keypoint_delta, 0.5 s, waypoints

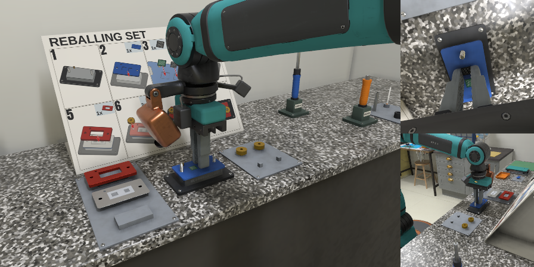R -8 283 528, 0 100 0, 49 0 -87, 12. Camera 1228, -1 40 92, 100 3 0

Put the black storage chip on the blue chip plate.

R501503500493501512507500488
